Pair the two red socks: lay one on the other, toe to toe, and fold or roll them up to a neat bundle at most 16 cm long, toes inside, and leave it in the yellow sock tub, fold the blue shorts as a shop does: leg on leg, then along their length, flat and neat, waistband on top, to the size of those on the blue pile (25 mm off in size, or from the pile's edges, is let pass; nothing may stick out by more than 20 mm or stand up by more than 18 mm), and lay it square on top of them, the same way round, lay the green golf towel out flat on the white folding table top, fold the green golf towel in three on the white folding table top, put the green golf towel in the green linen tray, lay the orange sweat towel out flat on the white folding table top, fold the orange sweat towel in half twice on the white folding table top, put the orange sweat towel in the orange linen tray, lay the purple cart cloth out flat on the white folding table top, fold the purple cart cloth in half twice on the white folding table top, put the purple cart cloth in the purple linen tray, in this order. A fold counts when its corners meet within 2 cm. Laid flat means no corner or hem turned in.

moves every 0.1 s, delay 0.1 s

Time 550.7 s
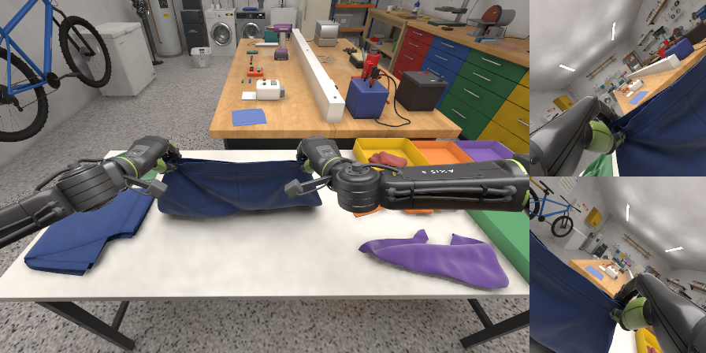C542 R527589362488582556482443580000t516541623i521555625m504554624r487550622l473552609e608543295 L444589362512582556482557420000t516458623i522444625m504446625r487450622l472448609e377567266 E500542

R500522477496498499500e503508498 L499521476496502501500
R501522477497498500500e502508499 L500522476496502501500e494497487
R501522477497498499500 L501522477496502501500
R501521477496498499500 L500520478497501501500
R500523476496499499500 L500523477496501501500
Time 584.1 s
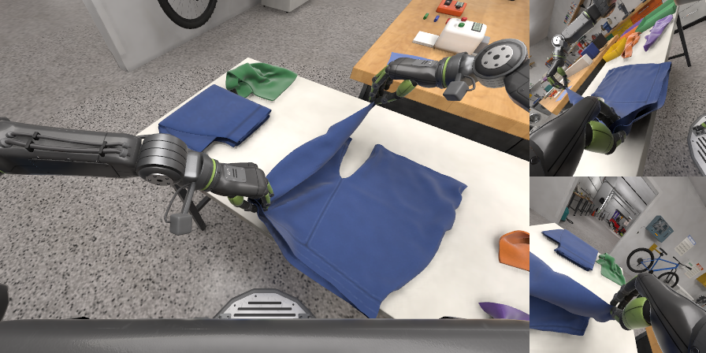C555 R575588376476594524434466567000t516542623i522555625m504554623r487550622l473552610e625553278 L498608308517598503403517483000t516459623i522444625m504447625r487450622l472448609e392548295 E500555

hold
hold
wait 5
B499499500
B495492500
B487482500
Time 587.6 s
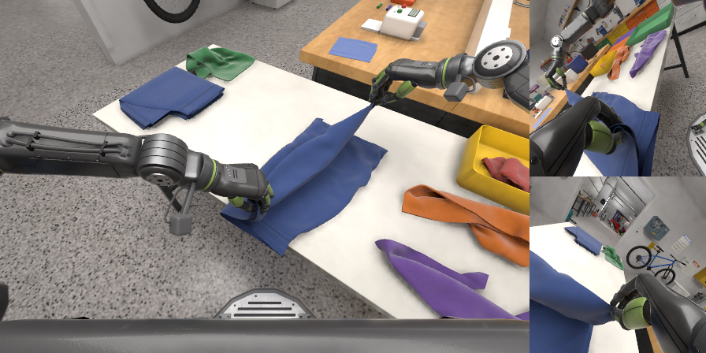C555 R575589375476594524433466566000t516542623i522555625m504554623r487550622l473552610e626553278 L498608307516599502403517485000t516459623i522444625m504447625r487450622l472448609e393548295 E500555

R513514493501496501500 L506504495500506503500
R515517492500495501500 L507506494500508504500
R514519492500495501500 L507507494500509504500
R513520493501495501500 L507507493500509504500
R512520493501495501500 L507507493500508504500
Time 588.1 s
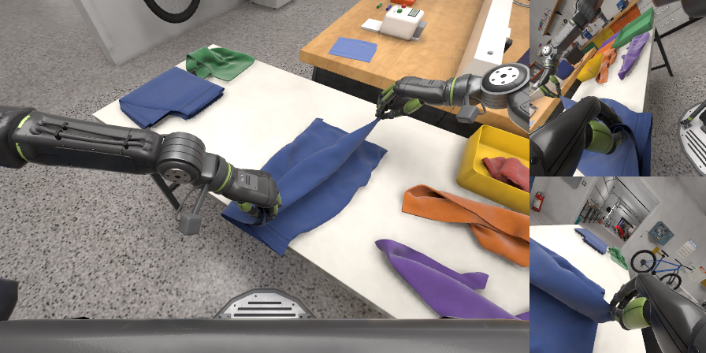C555 R583599372472593523429464560000t516542623i522555625m504554623r487550622l473552610e626558275 L502612305510599500401510499000t517459623i522444625m504447624r487450622l472448609e399547301 E500555

R511520494501496501500 L507508493500508504500
R509520495501497501500 L506509494500508504500
R509522495501497501500 L506510494500508505500
R509522495501497501500 L505510495501508505500
R509523495501497501500e496509503 L505510495501509505500
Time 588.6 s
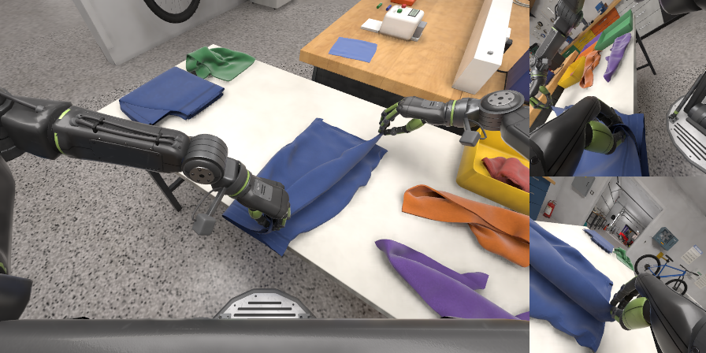C555 R589611369468592522425461554000t516542623i522555625m504554623r487550622l473552610e626564274 L505617302501600500401501514000t517459623i522444625m504447624r487450622l472448609e408547306 E500555

R508523496501497501500e495509505 L505511495501508505500
R506521497501498501500 L505510495501507505500
R504517498501498501500 L504508495501506504500
R503511498 L502506496501504503500
R502507498501500500500e495510502 L500504498501502502500e508498503
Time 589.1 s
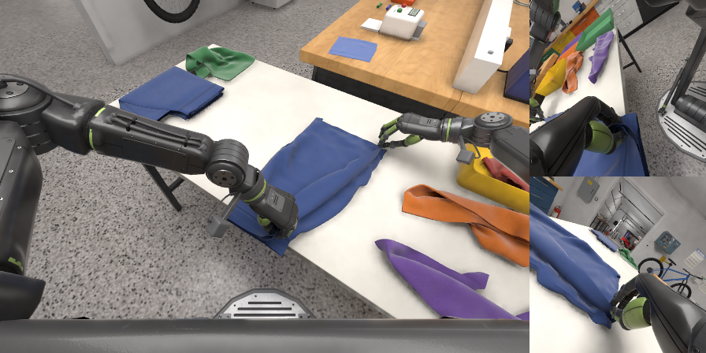C555 R592623368465591523424458550000t516542623i522555625m504554623r487550622l473552610e623570276 L508623300492600502404492528000t517459623i522444625m504447624r487450622l472448609e418548311 E500555

R500503498e497508500 Le505497503
R499501499500500500500 L500500499
hold
hold
hold
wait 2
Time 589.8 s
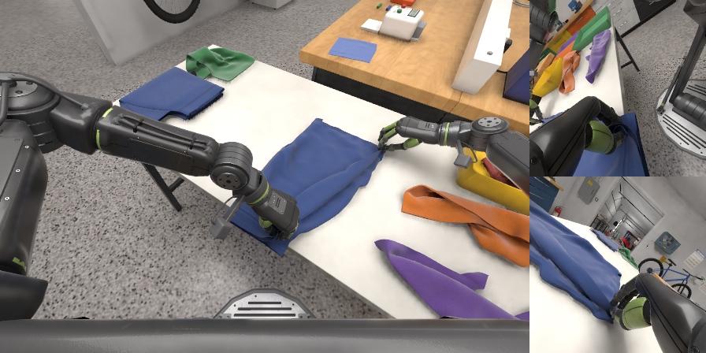C555 R593624368465591523424458550000t516542623i522555625m504554623r487550622l473552610e622572276 L508624300491600502405491529000t517459623i522444625m504447624r487450622l472448609e419548312 E500555

hold
R500498499 L499499499500503500500
R501498499t500504499i499496499m500501501r500503500l499503500 L499498499501505501500
R502499499t500494501i499503500m500507502r500508500l499509500 L500498498501507503500
R502499498t499490502i500506500m500508502r501508500l499511500 L500498498502510504500
R502499497t500482501i500514500m500513501r500516500l500515500 L500497499502511504500
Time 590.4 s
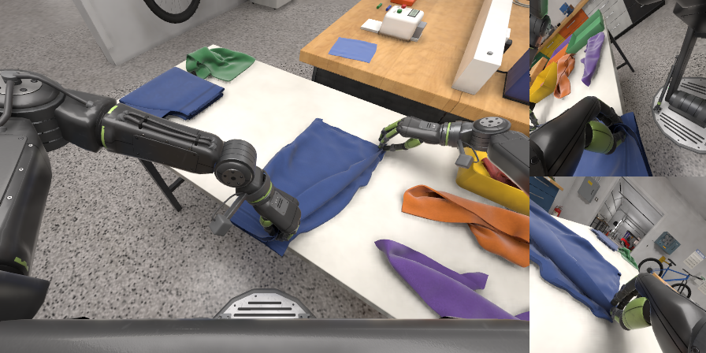C555 R594625367465591523424458550005t516538624i521557625m504559625r487557622l472559610e622572276 L508624299488599505409487539000t517459623i522444625m504447624r487450622l472448609e422547313 E500555

R503498497t499491501i500506500m500504500r500507500l501506500 L500497498502512503500
R503498496t500489500i500510500m500509500r500509500l501509500 L500497498502512503500t500490496
R503497496t500496500i500503500m500503500r500504500l501504500 L500497498502512503500
R503496496t500494500i500506500m500507500r500507500l500507500 L500496498502512503500
R504495495499500499500m500503500 L500496499502512503500
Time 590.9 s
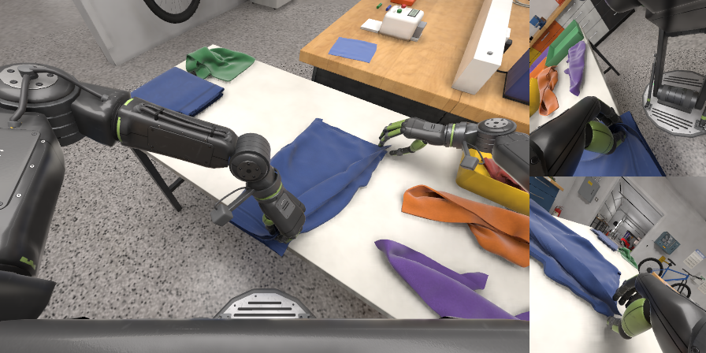C555 R596624366465591523424458550030t515524624i521569626m504569625r487569622l473571610e623572274 L508622299484598512421480558000t517459623i522444625m504448624r487450622l472448609e427546314 E500555

R505493494499500498500t500496500i500504500m500504500r500504500l500504499 L500497498503512503500
R505492494499501498500t500497500i500503500m500503500r500503500l500503499 L500497498503512503500e513493503
R504491494499501498500e505493495 L500496498503513503500
R504491494499501498500r500502500l500502500 L500497498502513502500
R503491494498501498500 L499498497502512502500
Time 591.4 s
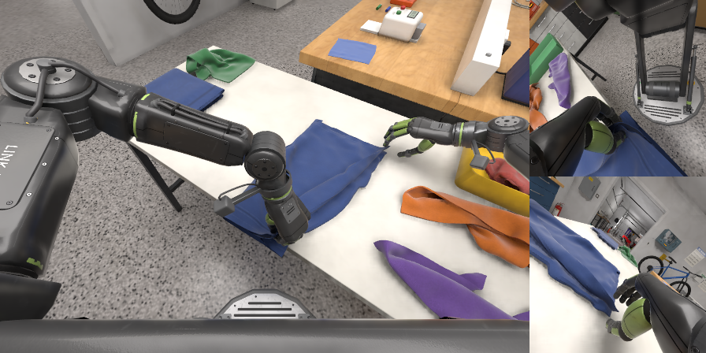C555 R599621363468592521423462551039t515520624i521574626m504574625r487574622l472576609e625568272 L509622299483596520436473572000t517459623i522444625m504448624r487450622l472448609e433544316 E500555

R503487496499501497500 L499496499503512502500
R501490496498501497500 L499499498502512502500e511497501
R499490496498501498500e503494496 L499499498502512501500e510496501
R497489495499502498500e504491495 L499499498502513501500
R495487495499502498500 L499498498502513501500
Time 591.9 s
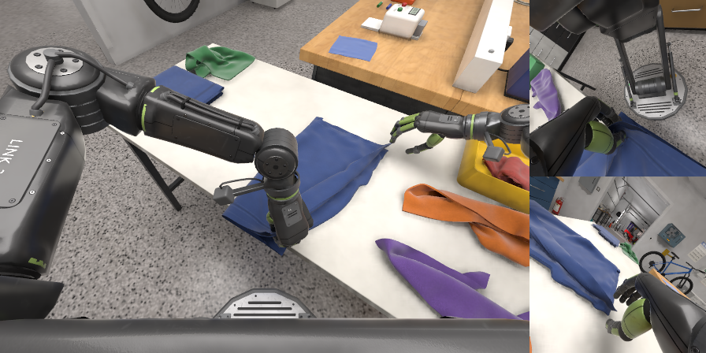C555 R600615361472594519423466554039t515520625i521574626m504574625r487575622l473577609e627565269 L509620299486595528455469584000t517459623i522444625m504448624r487450622l472448609e437543316 E500555

R493490492498502497500 L499501498502512501500
R492487490498503497500 L499500498502512501500
R490487488498503497500 L499499498502513500500
R488486486498503498500 L499499499502513500500
R486485485498504498500 L498500499501513500500
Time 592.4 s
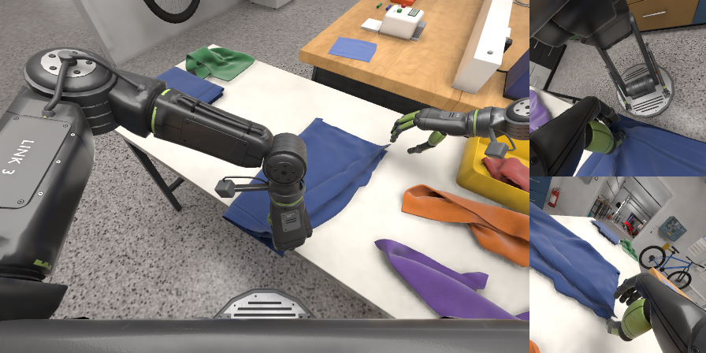C555 R596610357478596517424473559039t515520625i521574626m504574625r487575622l473577609e631560264 L509620299492594534477465591000t517459623i522444625m504448624r487450622l472448609e440543317 E500555

R485485484498504497500 L498501499501512501500
R484484483498504497500 L499501498502512500500
R484484483497505497500 L499500498502513500500
R484486484497504497500 L498500498501512500500e505498500
R486487487498503498500 L498500499500509500500e505498500
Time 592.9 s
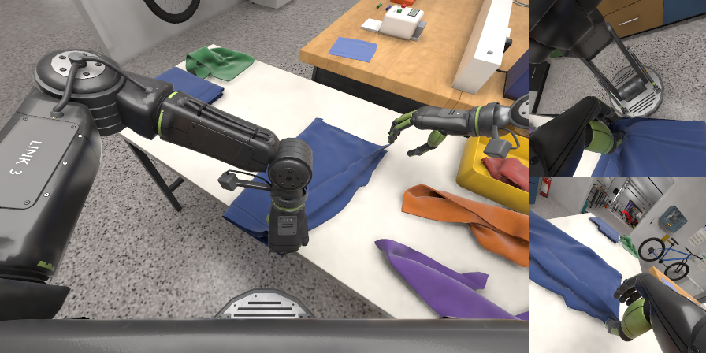C555 R589602348485598514428479567039t515520625i521574626m504574625r487575622l473577609e634554256 L509621299500593537500463593000t517459623i522444625m504448624r487450622l472448609e443544317 E500555

R490490490498503499500 L499500499500506500500
R492493493499502499500 L499500500501504500500
R495497496
L499499499500501500500
hold
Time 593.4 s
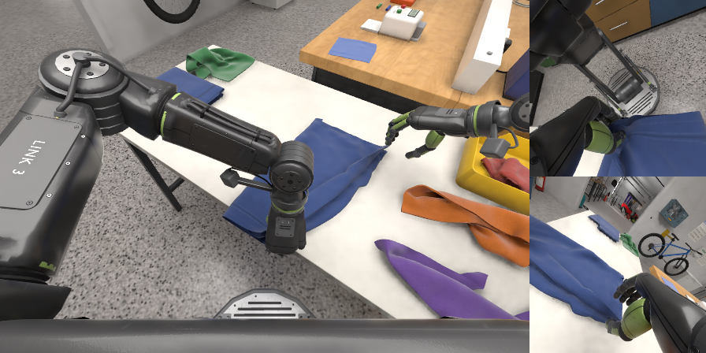C555 R585600344488598513430482569039t515520625i521574626m504574625r487575622l473577609e634552253 L509622299503593538508462592000t517459623i522444625m504448624r487450622l472448609e444544317 E500555

hold
R500498499 L499503498
R501497498 L499506498t499491497
R502497497 L499504498t499496498i499504498m500498500r500496500l499496500
R501497497 L500500498500499500500t498503501i499499500m500494501r500492500l500493500
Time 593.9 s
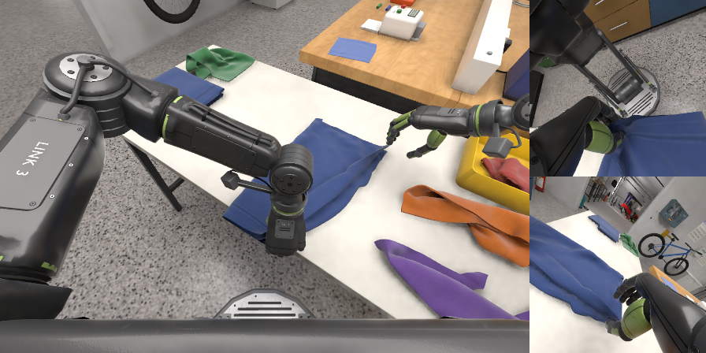C555 R586599344488598513430482569039t515520625i521574626m504574625r487575622l473577609e635552252 L509624298504593537508462592000t517459623i521444625m504448624r487450622l472448609e444545317 E500555

R501497497 L500497497t498521501i500483500m500481501r500477500l500478500
R503496496 L499496498499499500500t498511502i500494500m500491501r500490500l502493500
R506493493 L499491501497496500500t499519501i500484500m500486500r501489499l500488500
R510491489 L500485503495493500500t500504500i500498500m500497500l500496499
R513489484 L500481505493489500500t500512500i500489500m500488500r500487500l500488500
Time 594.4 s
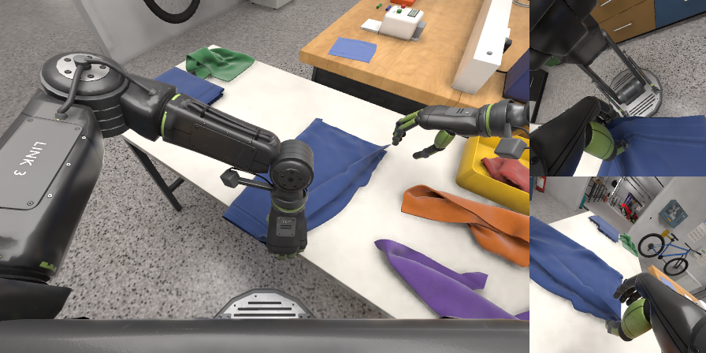C555 R588597342488598513430482569039t515520625i521574626m504574625r487575622l473577609e635551250 L509621298502594534504466594029t515476625i521430626m504432625r487433621l473432610e444545317 E500555

R514488482 L501481506491487499500t500502500i500499500m500497500r500495500l500494500
R513488482 L501484506491486499500t500508500i500492500m500491500r500490500l500490500
R511490484 L501489507492486499500t500503500i500497500m500497500r500497500l500495500e492501499
R510491485 L501493507492487499500t500506500i500494500m500494500r500494500l500493500e492502499
R508491486 L501496506492489498500
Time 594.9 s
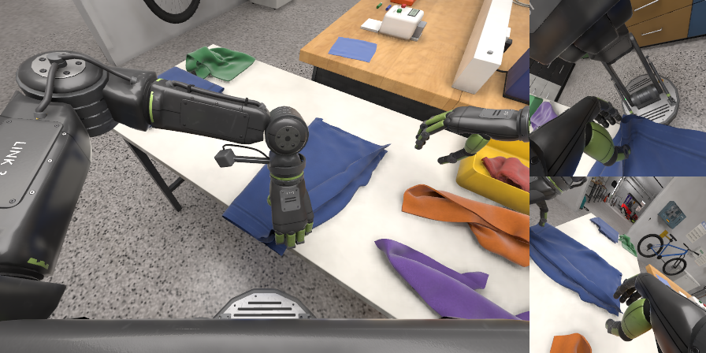C555 R596591333488598513430482569039t515520625i521574626m504574625r487575622l473577609e636546240 L510612301496598519480481596047t515484625i521422626m504422625r488422621l472419610e438543317 E500555

R507491487500501500500 L501497506493489498500t500504500i500496500m500496500r500496500l500497500
R507492487 L501497507493489498500t500504500i500496500m500496500r500496500l500497500
R507493487500501501500 L502497507493488497500
R507493487500502501500 L502498508494488497500t500503500i500497500m500497500r500497500l500497500
R507493487 L503498508494489497500
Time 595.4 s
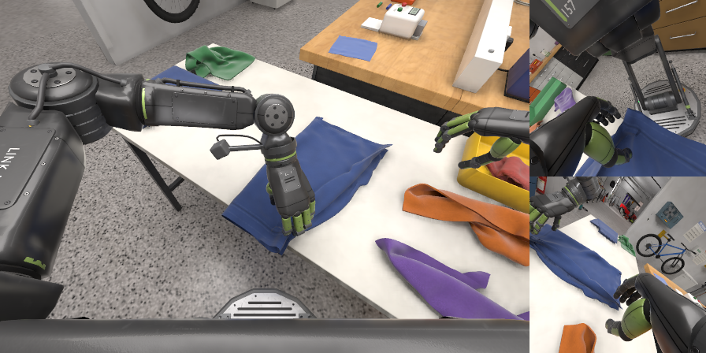C555 R600586326487598513432481571039t515520625i521574626m504574625r487575622l473577609e636543232 L511611305498600504459496591058t515489625i521417626m504416625r488416621l472414610e433547316 E500555

R506493487501502500500 L503498508494489496500t500503500i500498500m500498500r500498500l500498500
R505493487501503501500 L503498509494488496500e492506498
R505493487501503501500 L502498509494488496500t500502500i500498500m500498500r500498500l501499500e493506498
R505494487501503501500 L503499509494489495500e491508497
R504495488501503501500e497500485 L504499509494489495500t500502500i500498500m500498500r500498500l500499499
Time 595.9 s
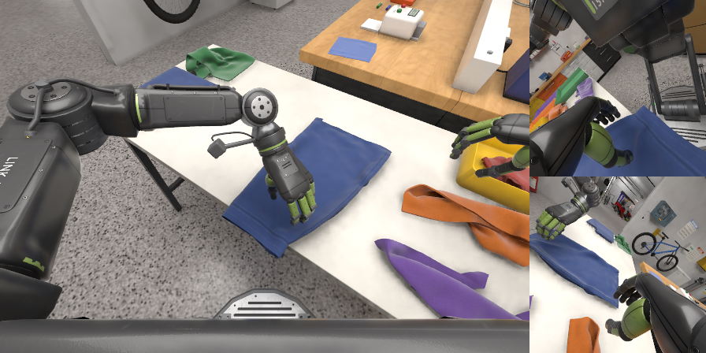C555 R604584320487598515435479573039t515520625i521574626m504574625r487575622l473577609e634540223 L513611310506600492440509579063t515492625i521414626m504414625r488414621l472411609e429553315 E500555

R503495488501503501500e496500485 L504498510495488495500
R502495488501503501500 L504498510495488495500t500502500i500498500m500498500r500498500l500497499
R501496488501504501500 L504499510495488495500
R501494490502504501500 L504498510496489494500t500502500i500498500r500498500
R501497490501503501500 L504500508496490495500r500499500
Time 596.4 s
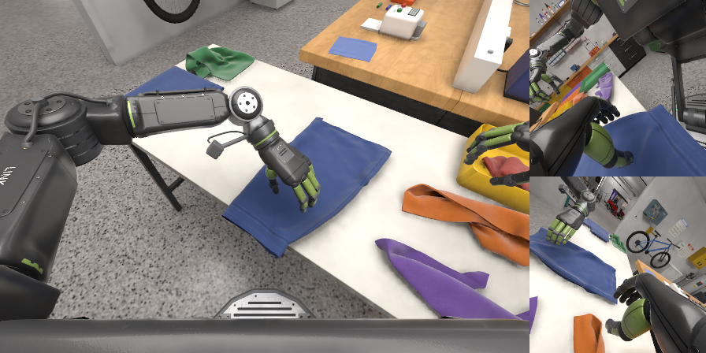C555 R606582314486597519441476577039t515520625i521574626m504574625r487575622l473577609e632538214 L517610316518597485426523563068t515494625i521412626m504412625r487411621l473410609e424558313 E500555

R501498492501503501500 L503500508497491496500
R500498494501502501500 L502500506498494496500
R499498496501501500500 L501499504499496497500
hold
hold
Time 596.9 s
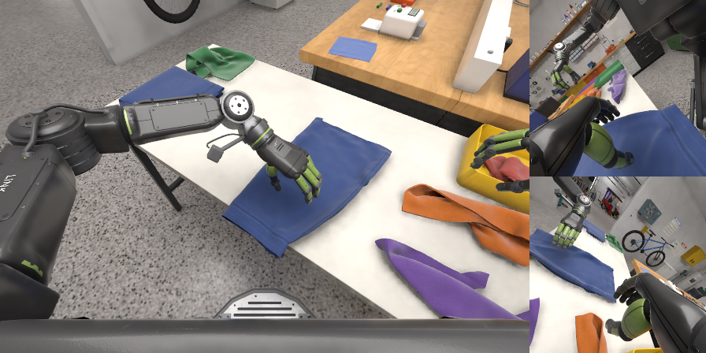C555 R607581311485597521444474579039t515520625i521574626m504574625r487575622l473577609e630537209 L519610319526595483420531552069t515496625i521411626m504411625r487411621l473409609e422562312 E500555

R499499499
hold
B500501499
B498505493
B494513481
R497498498500500500500 B490522468
B487531456
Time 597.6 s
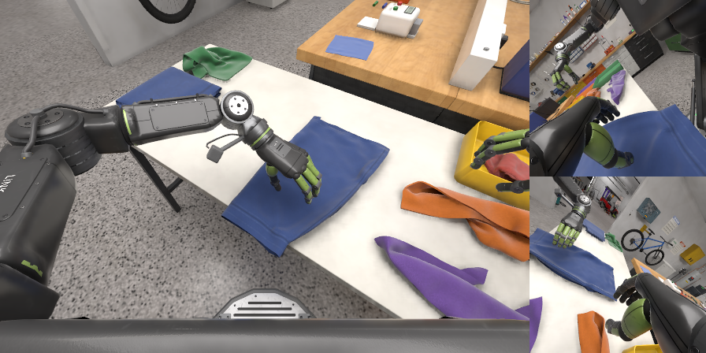C555 R606582311485597521444474579039t515520625i521574626m504574625r487575622l473577609e628537208 L518610319526595483420531552069t515496625i521411626m504411625r487411621l473409609e420562311 E500555

L497498498 B484539445
B482545437
B480549431
B479552427
B480553425
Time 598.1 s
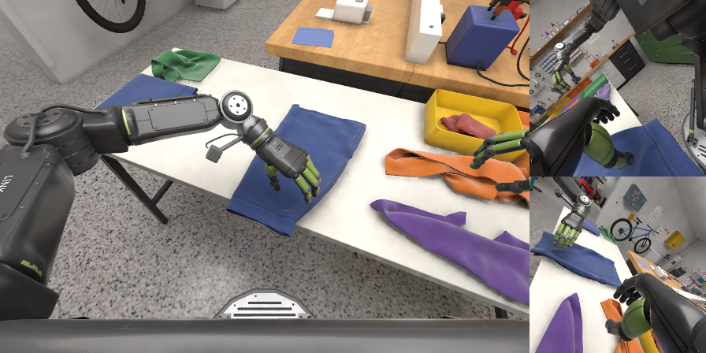C555 R606581311485597521444474579039t515520625i521574626m504574625r487575622l473577609e629537209 L518610319526595483420531552069t515496625i521411626m504411625r487411621l473409609e421562312 E500555

B480552427
B481548431
B483544438
B485538447
B487530457
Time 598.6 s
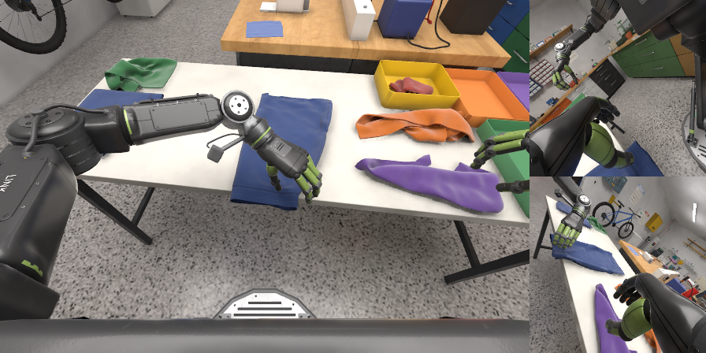C554 R607581311485597521444474579039t515520625i521574626m504574625r487575622l473577609e630537210 L519610320526595483420531552069t515496625i521411626m504411625r487411621l473409609e422562313 E500555

B490521469
B495512482
hold
hold
hold
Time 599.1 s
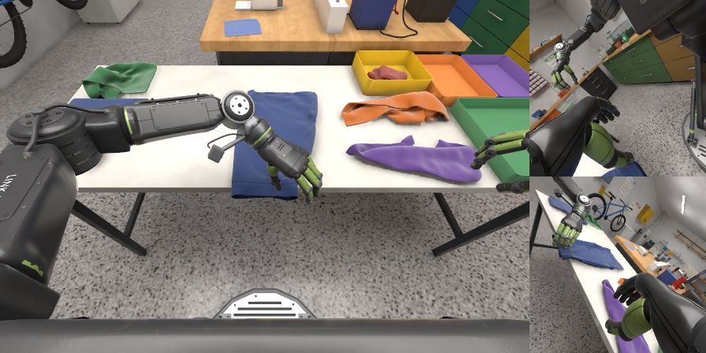C554 R607581311485597521444474579039t515520625i521574626m504574625r487575622l473577609e631537210 L519610319526595483420531552069t515496625i521411626m504411625r487411621l473409609e423562313 E500555

hold
hold
R492501499t500499500i500501500m500501500 L494499498500497500500
R488506501501501500500t500498500r500501500l500501500 L492499498500494499500t500501500i500499500
R483511502501502501500 L488499498500490499500t500496500i500502500m500501500
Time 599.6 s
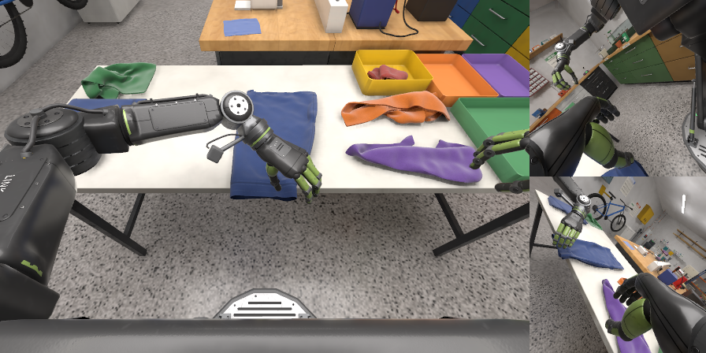C555 R606582311485597521444474579039t515520625i521574626m504574625r487575622l473577609e630537209 L518610319526595484419531550069t515496625i521411626m504411625r487411621l473409609e421562312 E500555

R480513502502502501500i500502500m500501500r500502500l500502500 L485500497500487499500t500499500i500501500r500501500l500501500
R476515502503501501500i500501500l500501500 L483500497499486499500t500497500
R474516503503502502500t500498500i500502500m500502500l500501500 L482500497499485498500t500502500i500499500
R474516503502502502500l500501500 L482500497499484498500t500497500i500502500m500501500r500501500e472494484
R474515503503502501500r500501500 L483501497499484498500t500499500r500501500l499497499e474492484
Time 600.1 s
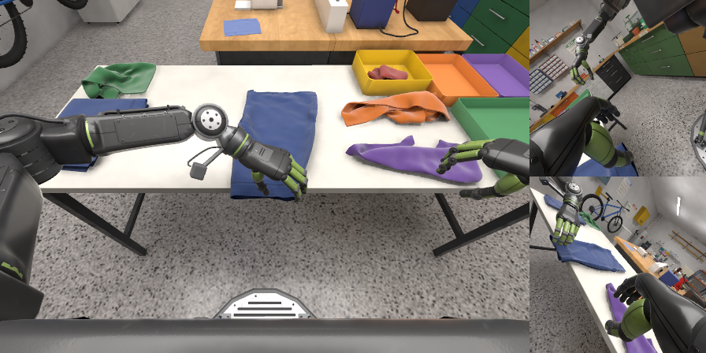C555 R595590313483595525448470580043t515518624i521576626m504576625r487577622l473579609e630536211 L511610318532594490410533530067t515494625i521412626m504412625r487411621l474413610e407561305 E500555

R474515503503502501500l500501500 L484501498500485497500t500497500i500501500l499497499e476493484
R475515503503502501500t500499500i500501500m500501500r500502500l500501500 L484502498500486497500t500502500r500501500l499498499
R480511503502502501500l500501500 L487501498500489498500t500497500i500502500m500502500r500501500
R486507501502501501500e502494513 L492500499500492499500t500501500i500499500m501500500
R488505501502501501500 L494500499500493499500t500496500i500502500m500501500
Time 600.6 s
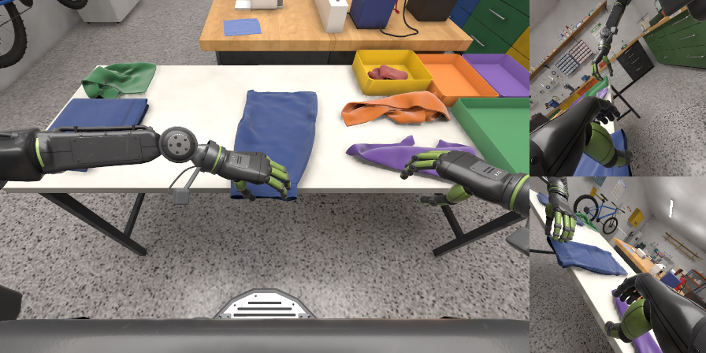C555 R582598315483594530451465580046t514516624i521577626m504578626r487578622l472580609e632531220 L503611318537593498407537504065t515493625i521413626m504413625r488412621l473415610e395557297 E500555

R489505501502501501500 L494500499500494499500t500501500i500500499
R488506500501501501500t501499500i500501500m500501500l500501500 L493501499500494498500i500499500r500501500
R484507502502501501500 L491501498500491498500t500496500i500502500m500502500
R481510503502502501500e504529508 L489502498500489498500t500501499i500501500m500501500r500501500l499495499
R479511503503502501500t500499500r500501500 L491501498500489497500t500499500i500503500r500501500l499497499
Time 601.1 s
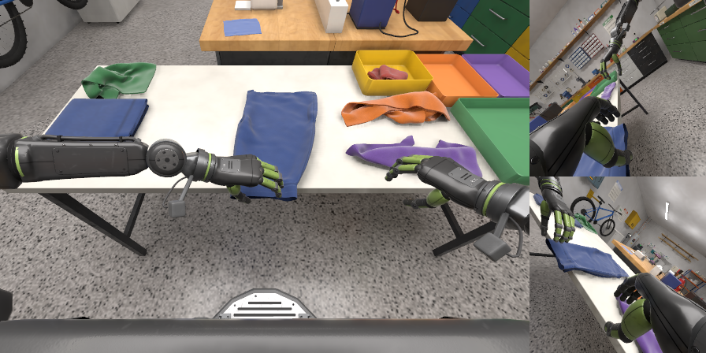C555 R574603316481592533454461580048t515515624i521578626m504579626r487579622l472581609e635543223 L499612318540592505409540489061t515490625i521414625m504415625r488413621l473415610e390552293 E500555

R479510502503502501500 L492502498500489497500t500502500i499500500l499497499e511453510
R480509502503501502500i500501500l500501500 L491501499501489497500i500501500r500501500l500503500e518450513
R478512502503501502500 L489502501502487497500i499500500l499499499e514467508
R475514503504502501500 L489504499501485497500i501500500r500501500l499498499e506487503
R474513503504503501500 L489505499501485497500t500496500i500502500m500501500r500501500l499496498e501499500
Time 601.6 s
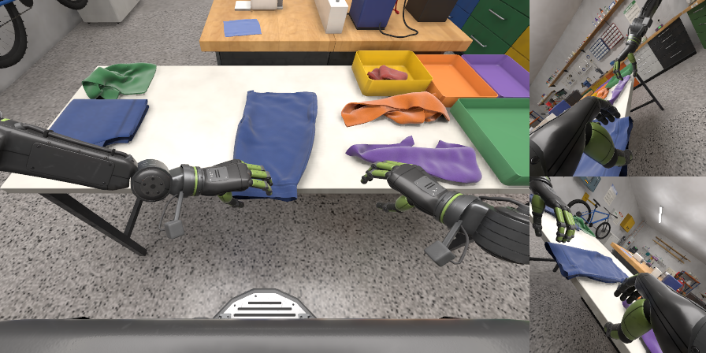C555 R564609318479590538457456579049t515515625i521579626m504579626r487580622l472582609e636552230 L495613317544589514416546472061t515491625i521416625m504415625r488414621l474418611e395535296 E500555

R473512502504502502500t500499500m500501500r500501500 L490504499502485497500t500498500i500501500m500502500r500502500l499495498e497508498
R473512502505502503500 L491505499502485497500t500497500i500502500r500501500l499497498e494515498
R472512502505502503500e491507552 L491506500502486496500t500500499r500501500l499495498e492522496
R471512502505502503500e488521543 L492507502503486496500r500501500l499497499e491528494
R472514502505502502500i500501500l500501500e486529538 L493509501504485496500t500500499l499496498e492533494
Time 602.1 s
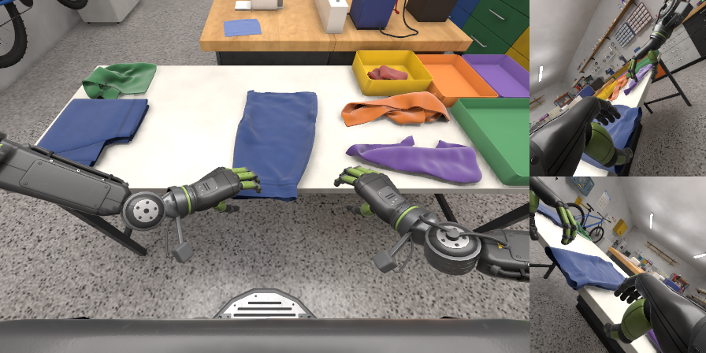C555 R550616320477585547462448576050t515514625i521579626m504580626r487580622l472582609e634552257 L490616318543585529430552451057t515489625i521417625m504417625r488416621l473417611e393541295 E500555

R472511502506502502500e484531533 L493509502504485496500t500499500m500501500r500501500l499498499e494535493
R473512501506502503500e482533528 L493510502504486496500m501500500r500501500l499496498e495537492
R473511501506502503500 L494510504505486495500i500501500m500501500r500501500l499498499e498537492
R473512502506502502500 L494513504506486495500r500502500l499496498e501539493
R473511502506502502500 L495513504506486496500t500495500i500503500m500502500l499499498e504539492
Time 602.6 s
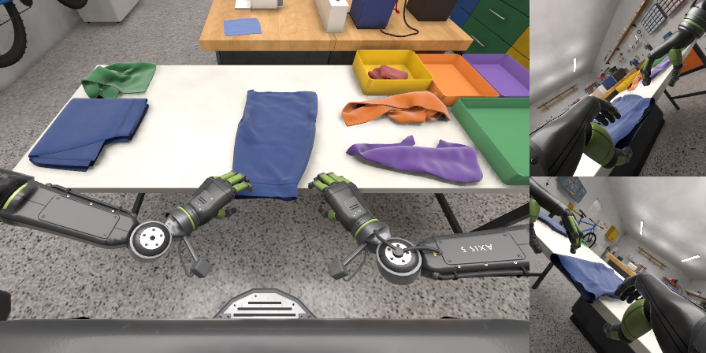C555 R535622322475579556468439572051t515514625i521580626m504580626r487580622l472583609e625568275 L486621320539579547450561439055t515488624i521418625m504417625r488417622l473418611e390559291 E500555

R473511501506502502500m500501500 L496512504506486496500t500499500i500501500m500501500l499496498e507539492
R476509501506502503500 L497511504506487497500m500501500l500501499e508535491
R480508500505501502500 L498510503505489498500m500501500l500500499e507531490
R485505500504501501500 L499507502504492498500
R490504500502501501500 L500505501503495499500
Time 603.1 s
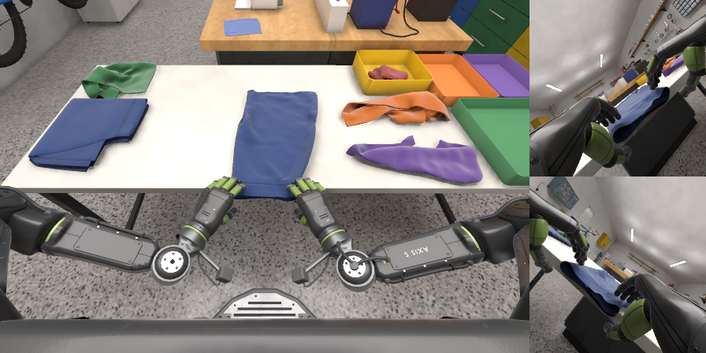C555 R521628323474571565473430566051t515514625i521580626m503580626r487580622l472583609e611582285 L484628324530571563470570435052t515486624i521419625m504419625r488419622l473417610e393579286 E500555

R495501500501500501500 L500501500502497499500
hold
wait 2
R500499499
R500500499 L501499500
R501500500
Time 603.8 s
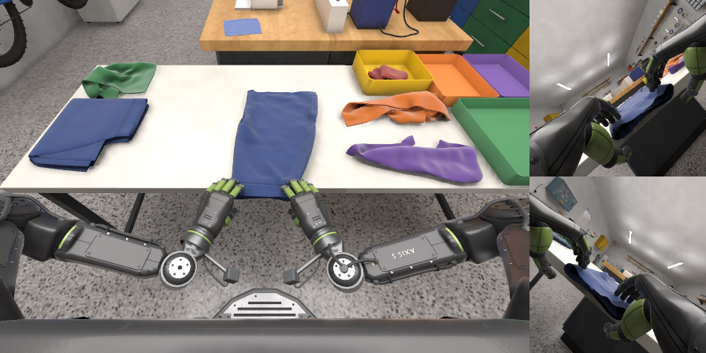C555 R518629323473570567474428565052t515514625i521580626m503580626r487580622l472583609e608585286 L484629324528569567474572436052t515487624i521419625m504419625r488419622l473417609e395582286 E500555

L501499500
hold
hold
hold
L496492498499503501500
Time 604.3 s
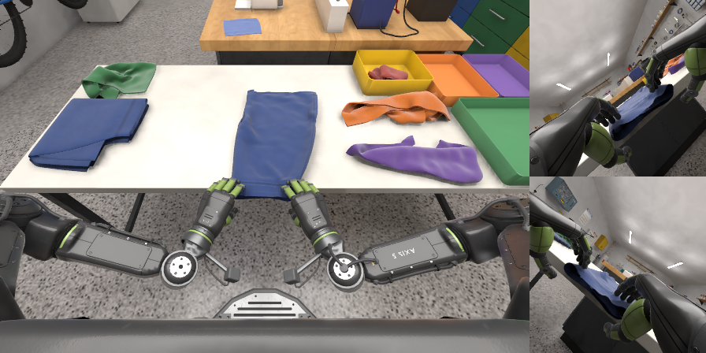C555 R519629324473570567474428565052t515514625i521580626m503580626r487580622l472583609e608585286 L484629324528569567474572436052t515487624i521419625m504419625r488419622l473417609e395582286 E500555

L492484496499506501500
L488476496498508501500
L485472497498511502500
L483471499498513502500
L483472502497514502500e469465464
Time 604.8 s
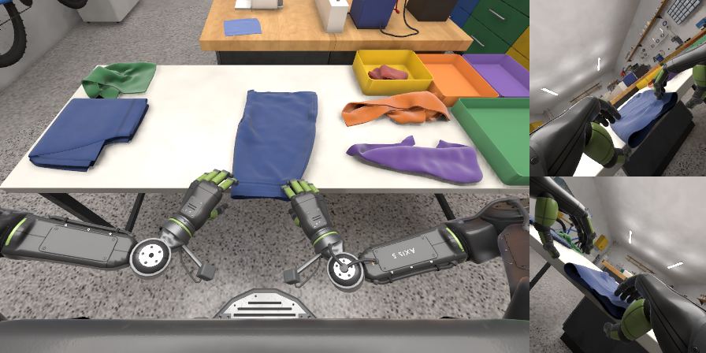C555 R519629324473570567474428565052t515514625i521580626m503580626r487580622l472583609e608585286 L479619323535572560463569438052t515487624i521419625m504419625r488419622l473417609e385570281 E500555

L483473504497514502500
L483475507497514501500
R501499499 L485477510497514501500
L486480512497514502500
L490486510498510502500
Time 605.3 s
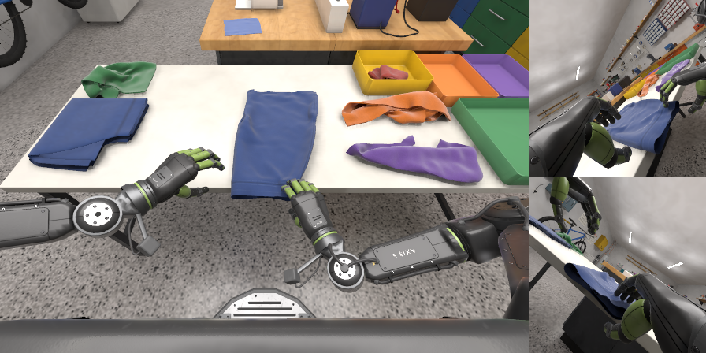C555 R519629324473570567474428565052t515514625i521580626m503580626r487580622l472583609e609585286 L470605327547576545445565447052t515487624i521419625m504419625r488419622l473417609e373554263 E500555

L493493507499506502500
L497495504500505500500e499500497
L498495504500504500500e499500498
Re500499500 L496495505499503501500e500501499
L495497507499503501500e501495503
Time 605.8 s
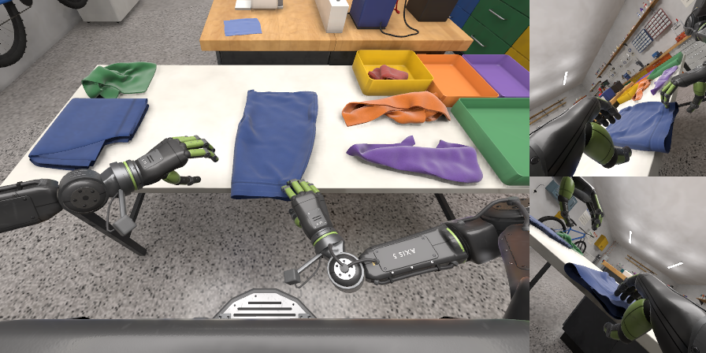C555 R519629324473570567474428565052t515514625i521580626m503580626r487580622l472583609e609585286 L467602330549578539438563453052t515487624i521419625m504419625r488419622l473417609e371553259 E500555

L496497507499504501500e502489508
Le501490506
L500499500
hold
hold
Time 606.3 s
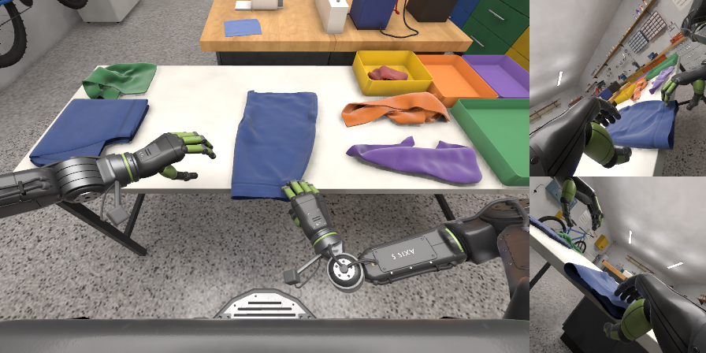C555 R519630323473570567474428565052t515514625i521580626m503580626r487580622l472583609e608585286 L465602333550579536436561454052t515487624i521419625m504419625r488419622l473417609e372551261 E500555

hold
hold
L501498499
hold
hold
L501499499
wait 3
L502502497499501501500
L503507493497501502500
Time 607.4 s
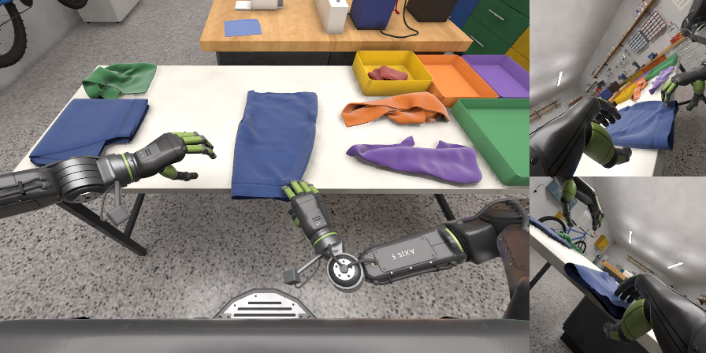C555 R519630323473570567474428565052t515514625i521580626m503580626r487580622l472583609e609585286 L465602332550579536436561454052t515487624i521419625m504419625r488419622l473417609e372551261 E500555

L505512489496501504500
L506517485494502506500
L507521483493502507500
L507523482492500508500e501507504
L505524481492498509500e502506505
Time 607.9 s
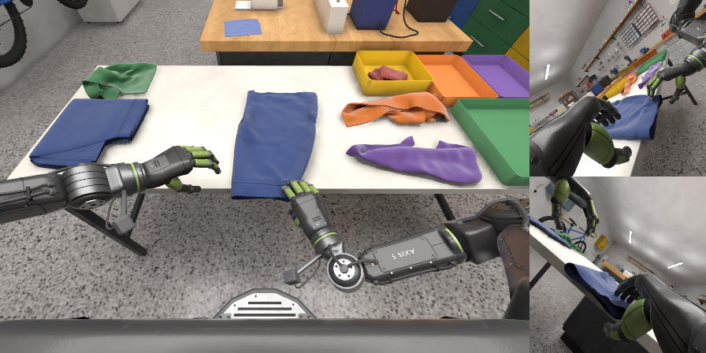C555 R519630323473570567474428565052t515514625i521580626m503580626r487580622l472583609e609585286 L467610326544586527430551451052t515487624i521419625m504419625r488419622l473417609e372552262 E500555

L505521483494497508500e502506506
L505519485496495507500e503507507
L505514489498493506500e503506507
L506508493500492504500e503508506
L505504497503490502500e503509505
